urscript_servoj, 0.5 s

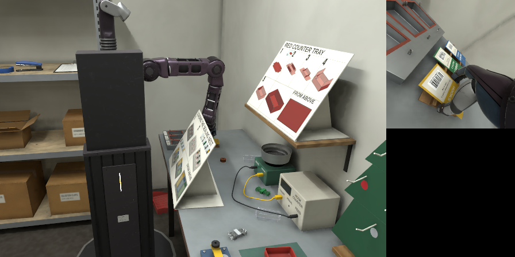R joints -1 95 -82 103 -50 -36 151, 193 -503 23, -4 -12 -99, 96 -27 0, 50, tips 13 6 105, 20 69 105, 5 69 105, -8 34 55, -18 33 49. Torso joints 692. Base. Camera -1323 12 705, 90 -25 -35, -26 -96 1
servoj([-0.0179, 1.6656, -1.4387, 1.8001, -0.8707, -0.6339, 2.6390])
rq_move(98)
set_thumb([0.013, 0.006, 0.105])
set_index([0.020, 0.069, 0.105])
set_middle([0.005, 0.069, 0.105])
set_ring([-0.008, 0.034, 0.055])
set_little([-0.018, 0.033, 0.049])
set_torso([0.692])
set_base([0.000, 0.000, 0.0000])

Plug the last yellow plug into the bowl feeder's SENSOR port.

servoj([-0.0102, 1.6586, -1.4358, 1.7466, -1.0293, -0.5803, 2.7008])
rq_move(104)
set_thumb([0.014, 0.008, 0.105])
set_index([0.020, 0.067, 0.105])
set_middle([0.005, 0.068, 0.105])
set_little([-0.017, 0.033, 0.048])
set_base([0.000, 0.000, 0.0001])
